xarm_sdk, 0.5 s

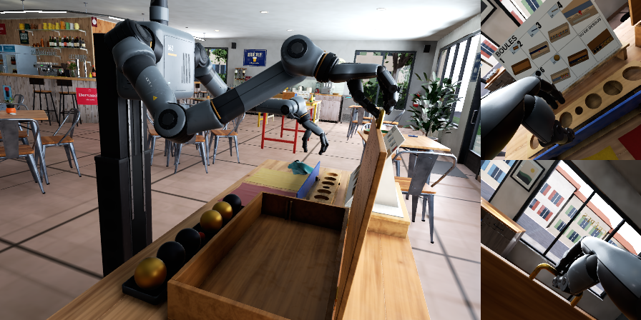R 766 -285 447, 54 -5 -84, 83 -8 55, 3, tips 16 35 124, 24 54 125, 6 55 124, -13 56 121. L 608 368 200, 0 0 -100, -99 10 0, 50, tips 17 -14 123, 27 -80 125, 6 -80 125, -16 -81 121. Base. Camera 658 -1013 495, -26 93 -26, 96 29 6
right.set_servo_cartesian([766.0, -285.4, 447.2, 146.9, -0.1, 84.5])
right.set_gripper_position(24)
right.move_thumb(16.3, 35.3, 123.7)
right.move_index(24.1, 53.8, 124.7)
right.move_middle(5.6, 55.2, 124.1)
right.move_ring(-13.4, 56.3, 120.8)
left.set_servo_cartesian([608.1, 368.5, 200.1, 180.0, 0.1, -96.0])
left.set_gripper_position(442)
left.move_thumb(17.0, -13.5, 123.4)
left.move_index(26.6, -79.9, 124.8)
left.move_middle(5.6, -79.9, 124.5)
left.move_ring(-15.6, -80.5, 121.0)
base.move(0.0, 0.0, 0.0)

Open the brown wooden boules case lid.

right.set_servo_cartesian([788.5, -287.3, 448.4, 144.5, 0.2, 84.4])
right.set_gripper_position(0)
right.move_thumb(19.3, 54.3, 115.7)
right.move_index(23.1, 44.6, 120.6)
right.move_middle(5.6, 52.9, 122.9)
right.move_ring(-13.5, 54.7, 119.7)
left.set_servo_cartesian([606.7, 369.1, 200.8, 180.0, 0.1, -96.0])
left.move_thumb(17.0, -13.2, 123.5)
left.move_index(26.4, -79.4, 125.0)
left.move_middle(5.6, -79.8, 124.6)
left.move_ring(-16.0, -81.1, 120.9)
